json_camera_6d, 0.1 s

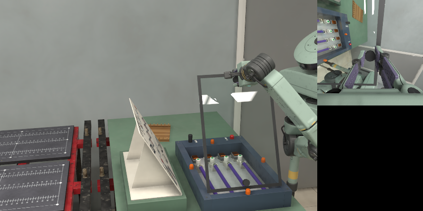R 296 -99 1510, -12 9 99, -9 -99 8, 25. Base. Camera 1675, -2 -95 -32
{"arm": {"position": [0.296, -0.099, 1.510], "rotation": [-0.989, 0.078, -0.125, -0.089, -0.993, 0.084], "gripper": 0.025}, "base": [0.000, 0.000, 0.000]}

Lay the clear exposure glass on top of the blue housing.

{"arm": {"position": [0.288, -0.094, 1.559], "rotation": [-0.988, 0.087, -0.124, -0.110, -0.975, 0.191], "gripper": 0.000}, "base": [0.000, 0.000, 0.000]}
